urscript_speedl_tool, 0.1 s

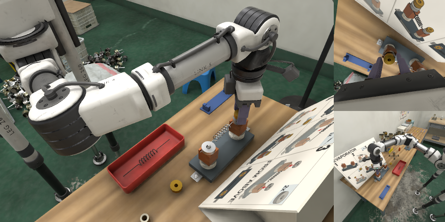R 144 424 407, 1 100 1, -6 1 -100, 39. Camera 527, -7 70 71, 99 10 0

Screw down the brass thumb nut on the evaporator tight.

speedl(in_tool([0.000, 0.000, 0.000, 0.01, 0.03, -2.00]), a=5)
rq_move(165)
